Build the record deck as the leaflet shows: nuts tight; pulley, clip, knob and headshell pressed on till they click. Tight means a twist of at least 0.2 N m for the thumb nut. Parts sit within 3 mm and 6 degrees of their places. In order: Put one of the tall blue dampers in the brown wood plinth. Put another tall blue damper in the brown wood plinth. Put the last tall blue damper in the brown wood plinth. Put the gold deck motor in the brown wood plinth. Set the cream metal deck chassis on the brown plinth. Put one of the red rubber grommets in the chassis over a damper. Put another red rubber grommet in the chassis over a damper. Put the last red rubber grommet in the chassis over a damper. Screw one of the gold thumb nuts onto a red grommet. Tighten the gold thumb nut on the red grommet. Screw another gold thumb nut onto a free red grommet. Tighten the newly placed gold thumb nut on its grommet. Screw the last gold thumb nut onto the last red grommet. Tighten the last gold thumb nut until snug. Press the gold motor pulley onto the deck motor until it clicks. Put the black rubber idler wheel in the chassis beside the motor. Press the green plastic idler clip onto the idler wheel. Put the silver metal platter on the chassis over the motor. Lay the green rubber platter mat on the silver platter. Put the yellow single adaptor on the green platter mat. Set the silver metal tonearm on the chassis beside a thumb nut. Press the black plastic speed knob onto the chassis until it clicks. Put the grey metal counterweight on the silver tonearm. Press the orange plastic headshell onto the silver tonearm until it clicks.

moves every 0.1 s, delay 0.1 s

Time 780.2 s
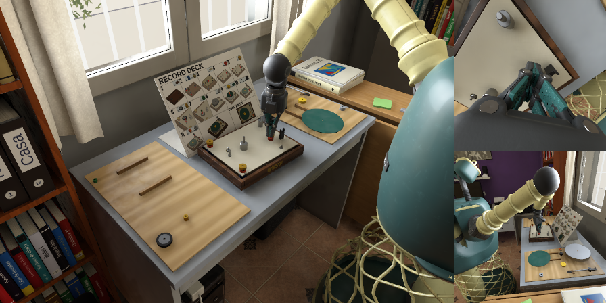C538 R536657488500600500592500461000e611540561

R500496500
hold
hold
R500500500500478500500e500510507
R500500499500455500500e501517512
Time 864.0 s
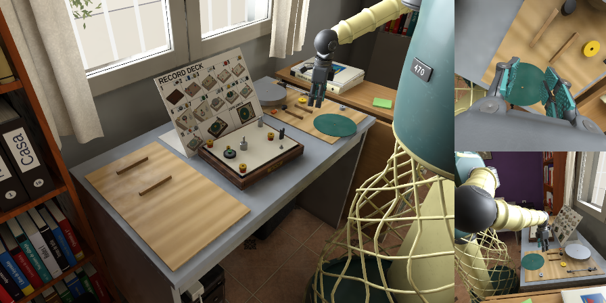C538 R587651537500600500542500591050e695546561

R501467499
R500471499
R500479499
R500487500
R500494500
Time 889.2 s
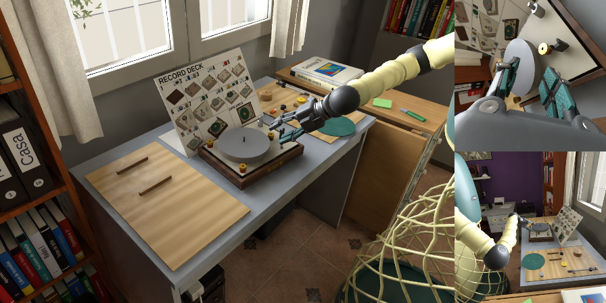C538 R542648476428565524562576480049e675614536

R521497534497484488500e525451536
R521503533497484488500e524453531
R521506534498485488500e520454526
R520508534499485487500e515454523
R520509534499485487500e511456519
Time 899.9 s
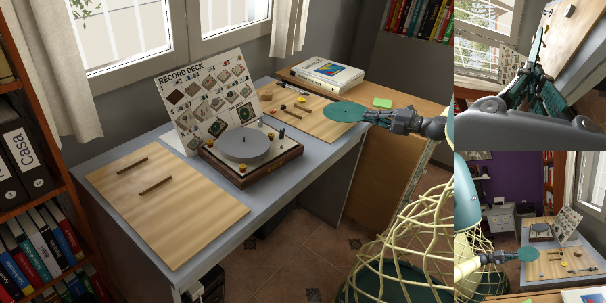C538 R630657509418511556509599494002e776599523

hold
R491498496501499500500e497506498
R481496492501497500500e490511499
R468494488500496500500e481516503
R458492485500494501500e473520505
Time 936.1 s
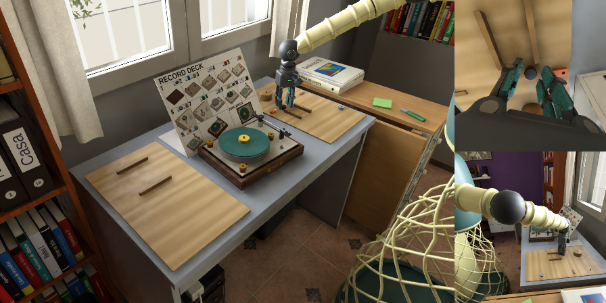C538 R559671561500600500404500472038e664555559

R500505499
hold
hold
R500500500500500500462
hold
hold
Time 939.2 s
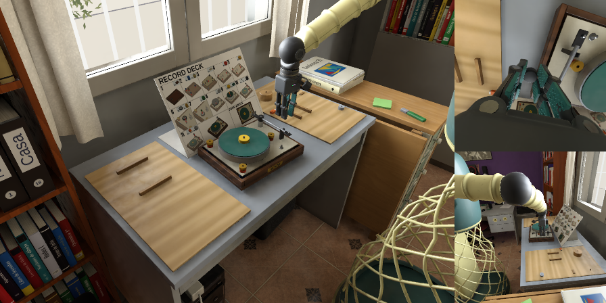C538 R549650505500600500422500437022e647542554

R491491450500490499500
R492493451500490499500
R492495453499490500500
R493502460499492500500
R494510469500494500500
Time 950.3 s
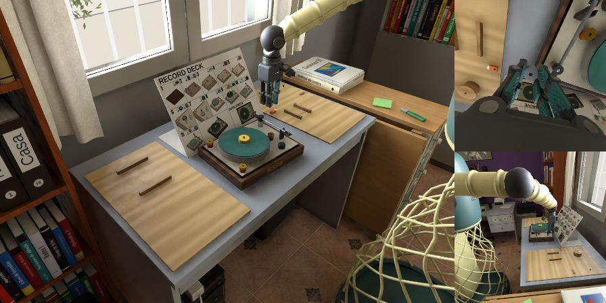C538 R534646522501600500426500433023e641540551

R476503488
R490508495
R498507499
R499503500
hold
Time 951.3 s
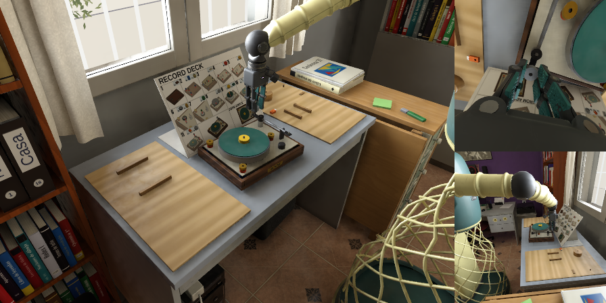C538 R523648517500600500425500434023e630543544

R499501499
R499502499
R500504499
R500504500
R500505500
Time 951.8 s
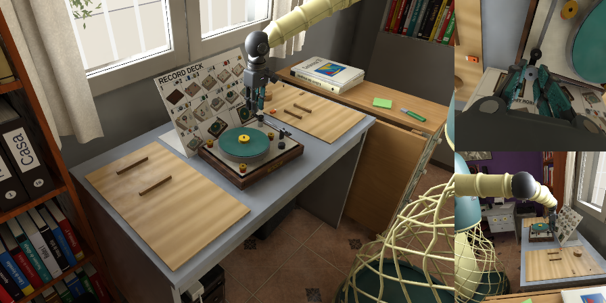C538 R523649517500600500425500434023e630544544

R500506500
R500505499
hold
hold
hold
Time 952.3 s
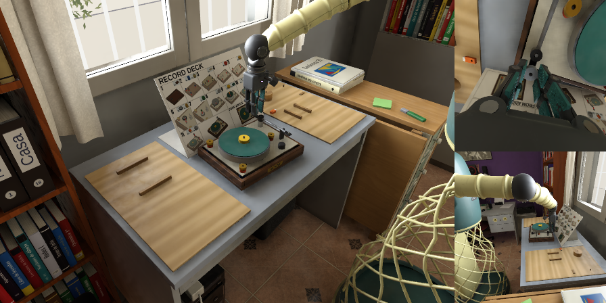C538 R523651517500600500425500434023e629545544

R500503500
R500507500
R500506500
hold
hold
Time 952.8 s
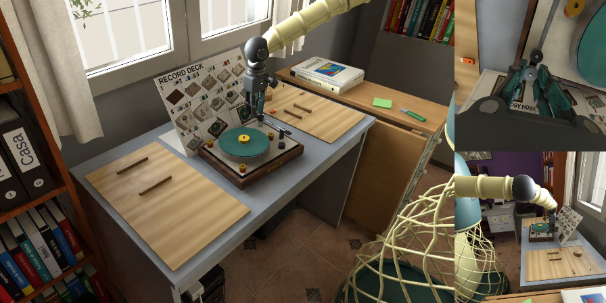C538 R523653517500600500425500434023e629546543

hold
hold
R500500500500500500515
R500500500500500500511
hold
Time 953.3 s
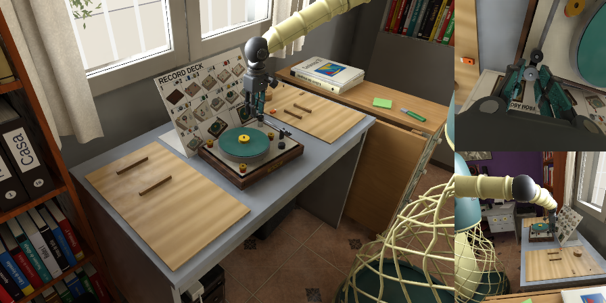C538 R523653517500600500425500434037e629546543

hold
hold
hold
R500494500
R500485500
R503482503500495500500
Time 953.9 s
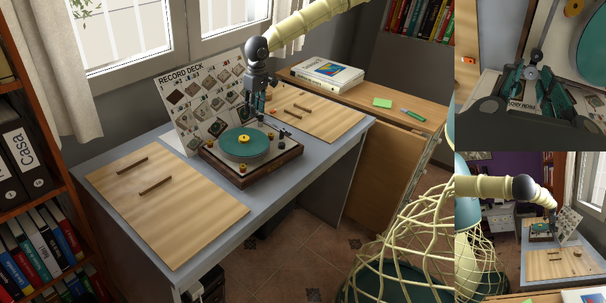C538 R523651517500600500425500434034e629545544

R507486508500488499500
R510493513500484499495
R511500515500482500500
R511504514500482500500
R511505513500482500500
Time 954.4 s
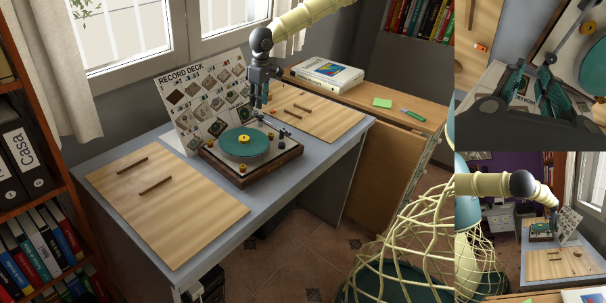C538 R527647523500600501445500417029e634541547

R511506513500481500500
R511506513500481500500
R511506514500482500500
R511507514500482500500e511508506
R511507513500482500500
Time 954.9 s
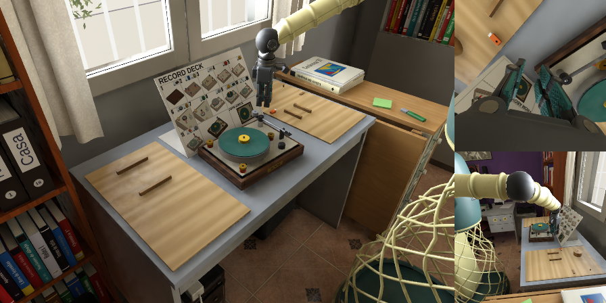C538 R533650530500600500478500403029e640543551

R511508513500482500500
R511508513500482500500
R511509513500481500500
R511508514500481500500
R511508515500482499500
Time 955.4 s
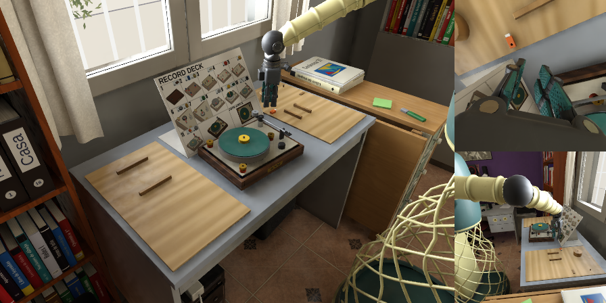C538 R539655538500600500514500401029e647546554

R510508515500482500500
R508508515500482500500
R507508516500482500500
R507508516500482500500
R507509516500482500500
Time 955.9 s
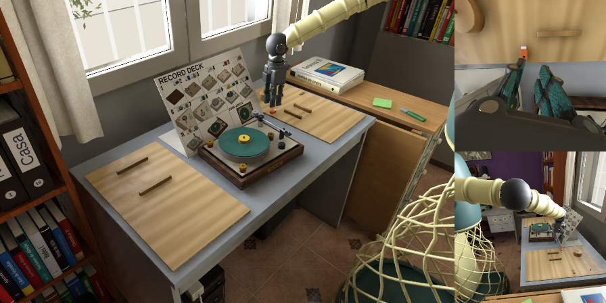C538 R545660547500600500550500414029e652548556

R506512516500482500500
R504514512501485500500
R502515507501491500500
R501511503
R500506501500499500500
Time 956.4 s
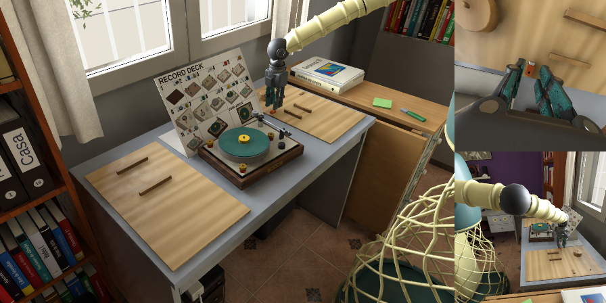C538 R547667553500600500568500427029e653552556

R500502500
hold
hold
hold
R499506499500499500500
R499512499500498500500
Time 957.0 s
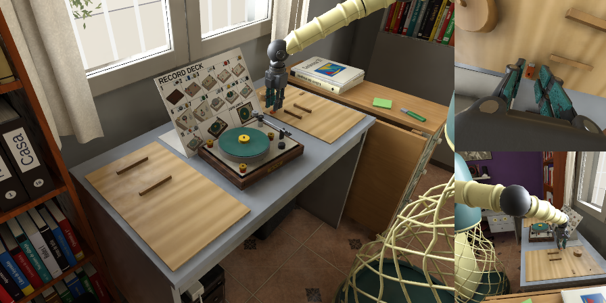C538 R547668553500600500569500427029e652554555

R499512499500498500500
R499507499
R500503499
hold
R500500500500500500471
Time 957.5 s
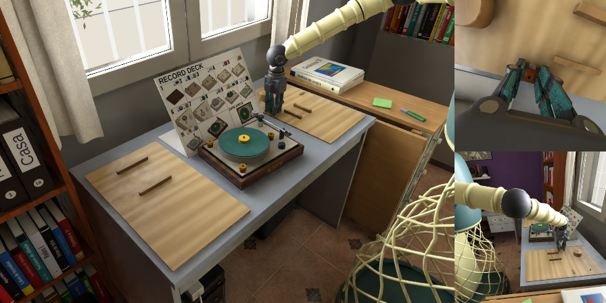C538 R546673553500600500570500429029e651556554

hold
hold
hold
R500499500
R500494500
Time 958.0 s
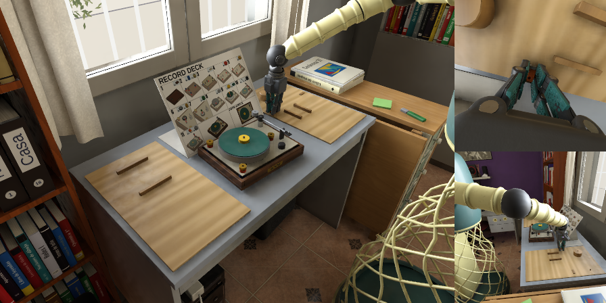C538 R546673553500600500570500429015e651556554

R500488500
R500482500
R500479499
R500483499
R500489499
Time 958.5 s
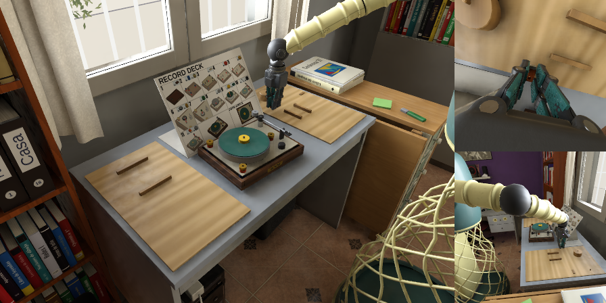C538 R546665553500600500570500429015e653551556

R500495500
hold
hold
hold
R501498492500506500500
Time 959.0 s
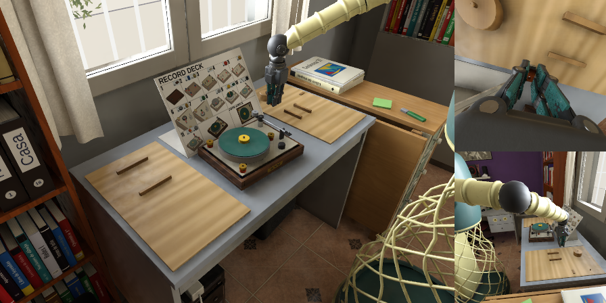C538 R546663553500600500570500429015e653550556

R502496483500512500500
R502494477500515500500e502497501
R501493474500517500500
R501493473500518500500
R502493473500518500500
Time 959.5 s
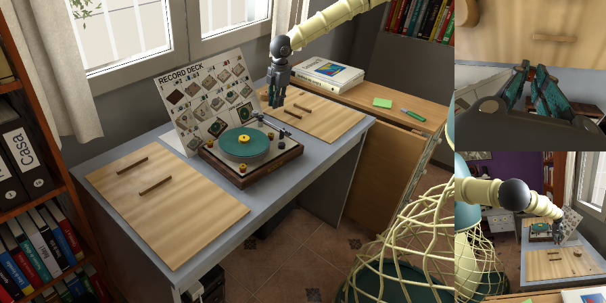C538 R547660541500600500547501412015e653547556

R502493473499518500500
R502494473499517500500
R502494473500517500500
R502493472500518500500
R502493472499518500500
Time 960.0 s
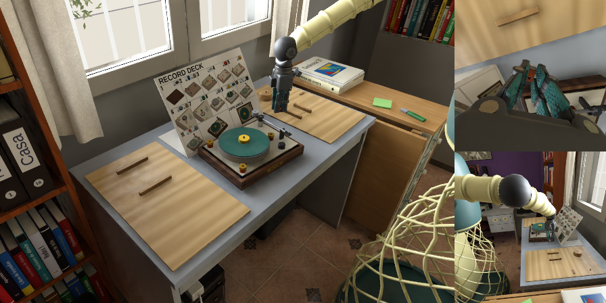C538 R548656527499600501518501402015e652545556

R502493472499518500500
R502493473500518500500
R502493473500518500500e495499498
R501493474500518500500e496502498
R501493475500518500500e493499497
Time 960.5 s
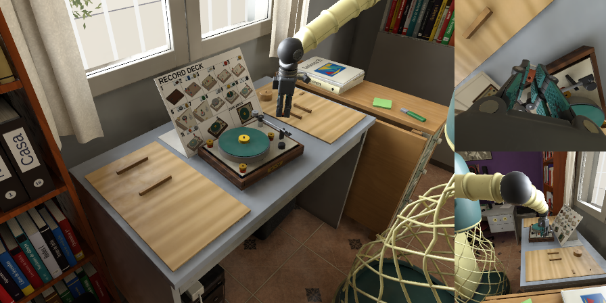C538 R550653512499600500482500402015e650543555

R501493474500518500500e493497497
R501493473499518500500
R501493473499518500500
R502494473500517499500
R502494474500517500500
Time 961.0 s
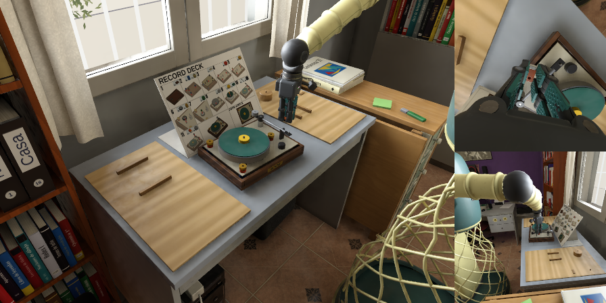C538 R550649497499600500450500414015e646542554

R502494473500518500500
R502495474500518500500
R502497476500517500500
R501504483500512500500
R501509491500506500500
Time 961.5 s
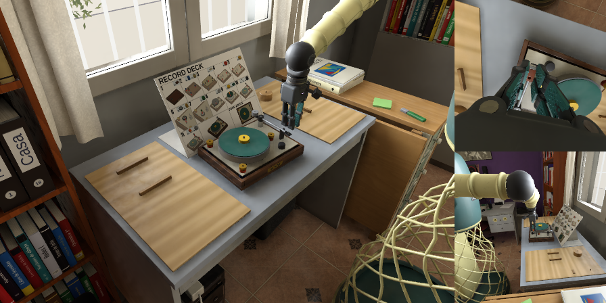C538 R551647484499600501424500434015e641542551

R500508496
hold
hold
R501500500
hold
hold
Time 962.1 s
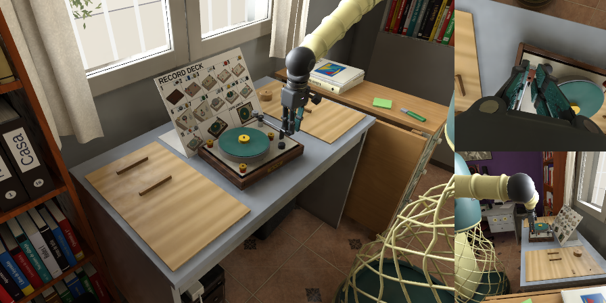C538 R552649482499600501422500437015e639544550

R500501500
R500503500
R500505500
R500505500
R500503499
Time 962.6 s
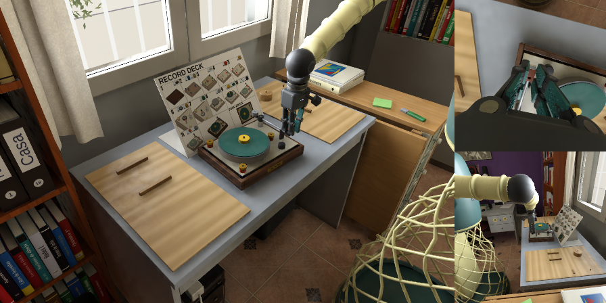C538 R552651482499600501423500437015e639545550

R500501499500501500500
hold
hold
R500501501
R500503501
R500502500e501505500
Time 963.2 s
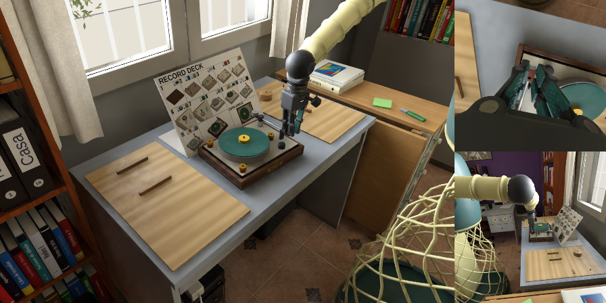C538 R552652482499600501422500437015e639546550

hold
hold
hold
R500502500
R500504500
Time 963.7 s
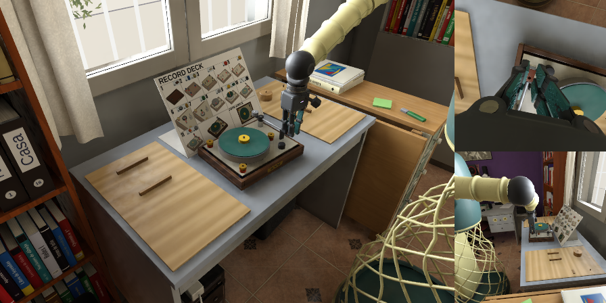C538 R552653482499600501422500437015e639547550

hold
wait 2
R501502501
hold
hold
R500503500500500500514
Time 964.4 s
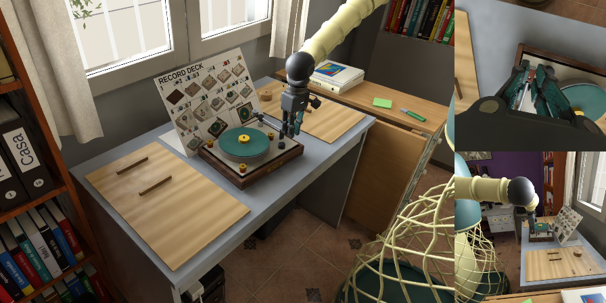C538 R552653482499600501422500437015e639547550

R500503500500500500511
hold
R500499500
R500496500
R500490500
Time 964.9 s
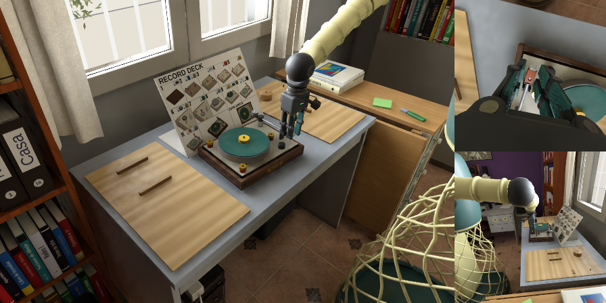C538 R552654482499600501422499437026e639548550

R500482500
R501473500
R505465505
R511458515
R516460524e528475515
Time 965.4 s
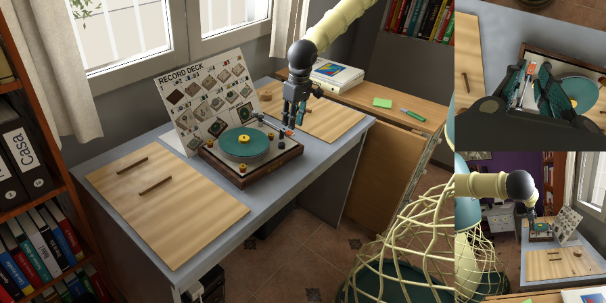C538 R553639484498600501422499437026e645536553

R518467528e531480514
R516476525500500499500e528485512
R511484518e520489508
R506491510
hold
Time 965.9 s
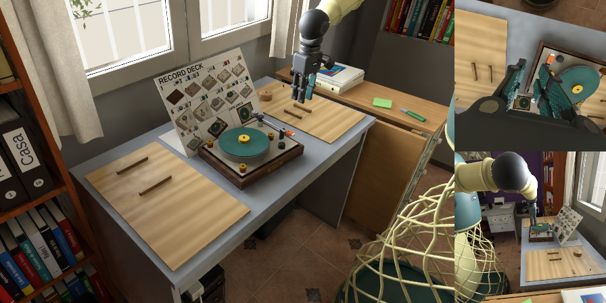C538 R561626496499600501422499437026e656529558

hold
R500501501
hold
R500500499
hold
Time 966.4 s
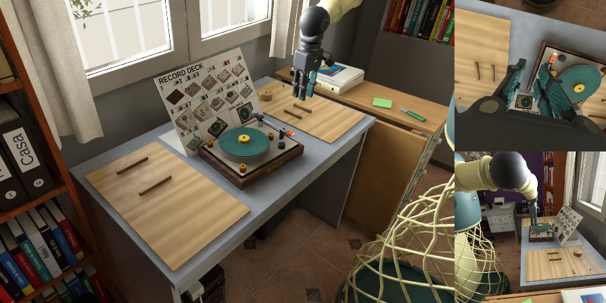C538 R561625497499600501422500437026e658529559

hold
hold
hold
hold
hold
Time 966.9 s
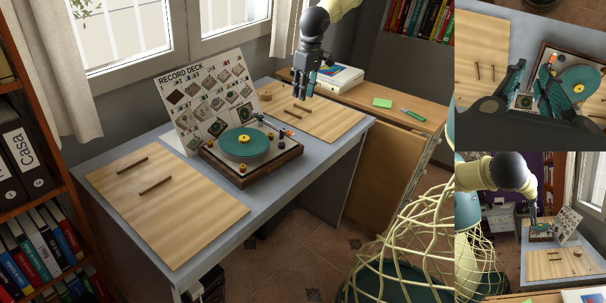C538 R561625497499600501422500437026e657529559

hold
hold
hold
hold
hold
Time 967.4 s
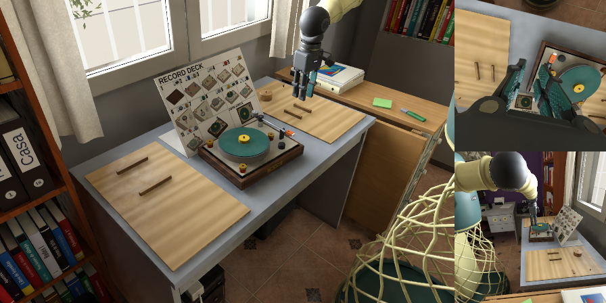C538 R561625497499600501422500437026e657529559

done
